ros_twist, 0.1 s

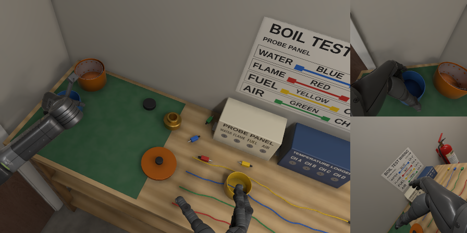R 413 59 359, 43 89 -18, 90 -44 -3, 96, tips 15 -12 123, 21 106 124, 4 106 125, -13 107 122, -28 104 102. L 344 668 62, 49 37 -79, 59 -80 0, 70, tips 15 12 123, 15 -103 124, 6 -43 74, -10 -41 66, -22 -39 59. Base. Camera 218 -16 887, 40 40 -82, 78 -62 7

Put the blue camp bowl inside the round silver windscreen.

right_twist: {linear: {x: 0.000, y: 0.000, z: 0.000}, angular: {x: 0.00, y: 0.00, z: 0.00}}
right_gripper: {position: 0.096}
right_thumb: {thumb_x: 0.000, thumb_y: 0.000, thumb_z: 0.000}
right_index: {index_x: 0.000, index_y: 0.000, index_z: 0.000}
right_middle: {middle_x: 0.000, middle_y: 0.000, middle_z: 0.000}
right_ring: {ring_x: 0.000, ring_y: 0.000, ring_z: 0.000}
right_little: {little_x: 0.000, little_y: 0.000, little_z: 0.000}
left_twist: {linear: {x: 0.000, y: 0.000, z: 0.000}, angular: {x: 0.00, y: 0.00, z: 0.00}}
left_gripper: {position: 0.069}
left_thumb: {thumb_x: -0.001, thumb_y: -0.029, thumb_z: 0.010}
left_index: {index_x: 0.000, index_y: 0.028, index_z: 0.012}
left_middle: {middle_x: 0.000, middle_y: 0.000, middle_z: 0.000}
left_ring: {ring_x: 0.000, ring_y: 0.000, ring_z: 0.000}
left_little: {little_x: 0.000, little_y: 0.000, little_z: 0.000}
cmd_vel: {linear: {x: 0.000, y: 0.000}, angular: {z: 0.00}}
